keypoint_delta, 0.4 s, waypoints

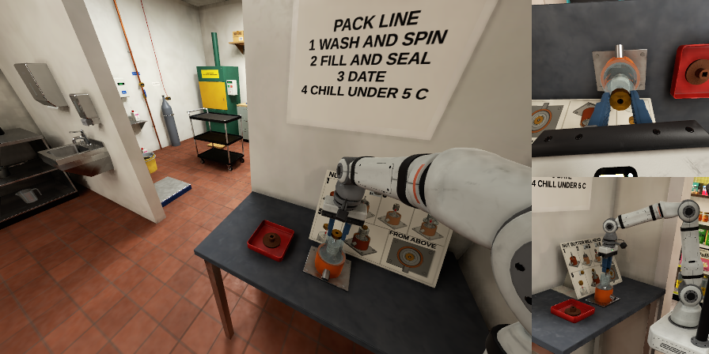R 223 436 391, 0 100 0, -91 0 41, 30. Base. Camera 609, 0 51 86, 100 0 0

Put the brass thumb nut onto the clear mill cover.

R500503500473500513527500488
